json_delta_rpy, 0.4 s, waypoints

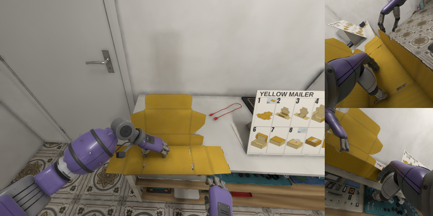R 317 -150 790, 50 -4 -87, 84 -22 49, 35, tips 15 22 124, 21 71 125, 4 72 125, -12 72 122. L 445 62 777, 6 0 -100, -9 100 -1, 72, tips 12 -3 125, 19 -89 125, 4 -91 125, -13 -92 122. Base. Camera 171 6 1315, 75 6 -66, 8 -100 0

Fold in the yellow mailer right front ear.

{"right": {"position": {"x": 32.2, "y": 6.7, "z": 9.6}, "rotation": {"roll": 1.1, "pitch": 3.5, "yaw": -0.9}, "thumb": {"thumb_x": 0.1, "thumb_y": 0.5, "thumb_z": 0.0}, "index": {"index_x": 0.0, "index_y": -0.5, "index_z": 0.0}, "middle": {"middle_x": 0.0, "middle_y": -0.8, "middle_z": 0.0}, "ring": {"ring_x": 0.0, "ring_y": -0.8, "ring_z": 0.0}}, "left": {"position": {"x": -3.7, "y": 2.3, "z": -12.8}, "rotation": {"roll": 0.2, "pitch": 0.7, "yaw": -0.1}, "grip": 0.77, "thumb": {"thumb_x": 2.9, "thumb_y": 0.6, "thumb_z": 0.4}, "index": {"index_x": 1.6, "index_y": -2.3, "index_z": 0.3}, "middle": {"middle_x": 0.0, "middle_y": 0.2, "middle_z": 0.1}, "ring": {"ring_x": 0.4, "ring_y": -0.3, "ring_z": 0.0}}, "base": {"forward": -0.1, "left": -0.1, "turn_left": 0.0}}
